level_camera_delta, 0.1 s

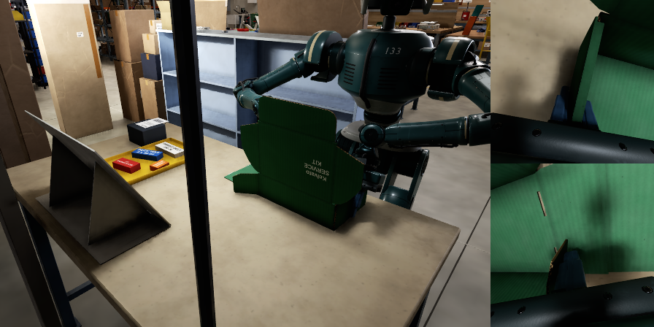R 99 496 982, 19 97 -18, -71 26 65, 0. L 273 506 753, -27 92 -29, -74 -1 68, 13. Base. Camera 527, 0 43 90, 100 1 0

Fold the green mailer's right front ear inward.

R520501464500500500500 L499511496498500501500 B500500500
